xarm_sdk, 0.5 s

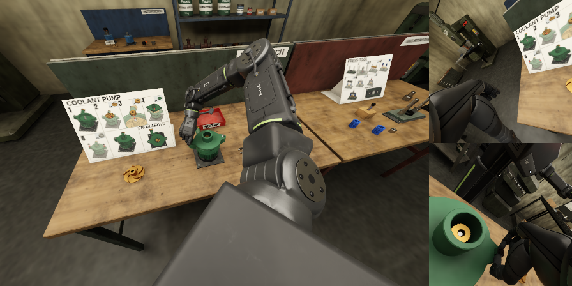R 439 -367 119, 13 14 -98, -45 89 7, 6, tips 15 25 90, 15 50 92, 5 38 53, -8 36 47, -18 35 43. L 559 102 305, 0 0 -100, -100 0 0, 81, tips 13 10 103, 18 -89 104, 3 -90 105, -11 -90 102, -24 -88 86. Base. Head -56 48. Camera 100 -67 598, 38 -56 -74, -83 -56 0
right.set_servo_cartesian([438.9, -366.8, 119.0, 175.8, 10.1, -154.1])
right.set_gripper_position(65)
right.move_thumb(15.2, 25.4, 90.5)
right.move_index(15.0, 50.3, 91.5)
right.move_middle(5.4, 37.9, 53.1)
right.move_ring(-8.2, 35.7, 47.1)
right.move_little(-18.0, 35.0, 42.9)
left.set_servo_cartesian([559.5, 101.6, 304.9, 179.9, 0.1, -90.0])
left.set_gripper_position(850)
left.move_thumb(12.6, 10.3, 103.3)
left.move_index(17.7, -89.1, 104.2)
left.move_middle(3.3, -89.6, 105.2)
left.move_ring(-10.6, -90.1, 102.1)
left.move_little(-23.7, -87.9, 85.7)
base.move(0.0, 0.0, 0.0)
head.move(-55.6, 47.6)

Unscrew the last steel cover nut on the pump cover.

right.set_servo_cartesian([439.4, -367.7, 118.0, 176.2, 7.3, -178.1])
right.set_gripper_position(149)
right.move_thumb(14.1, 19.0, 90.6)
right.move_index(14.0, 58.2, 91.6)
right.move_middle(5.4, 36.9, 55.1)
right.move_ring(-8.5, 35.3, 47.3)
right.move_little(-18.0, 35.0, 43.9)
left.set_servo_cartesian([559.3, 102.4, 305.0, 179.8, 0.1, -90.0])
head.move(-55.5, 47.5)
